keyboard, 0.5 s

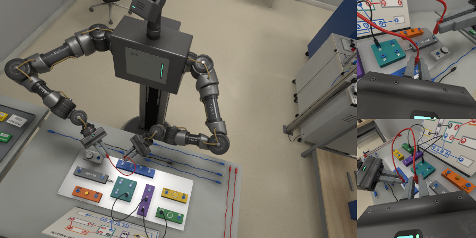R -194 992 412, 62 51 -60, -70 1 -72, 12. L -102 1049 425, -70 50 -51, -59 0 81, 11. Base. Camera 1986, 13 83 54, 99 -16 0

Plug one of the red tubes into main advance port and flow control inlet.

R> a27 f41 s107 e13 x11 L> a18 f7 s103 q7 x11
